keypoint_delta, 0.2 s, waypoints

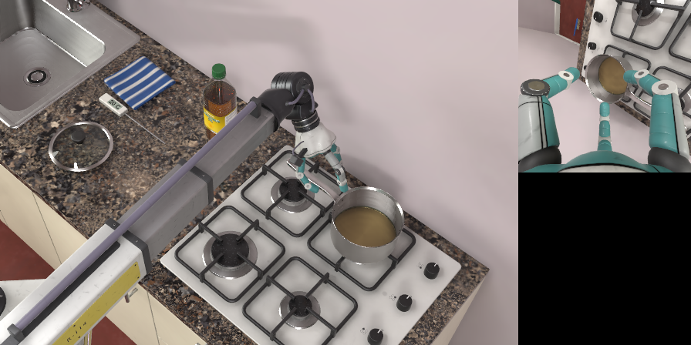R 190 1406 991, 40 81 -42, -44 57 69, 70, tips 0 -49 147, 35 20 147, -34 20 147. Camera 1686, 1 81 58, 100 -2 0

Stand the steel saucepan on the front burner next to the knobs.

R488490537518484510526482473t500509500i495497500m505497500
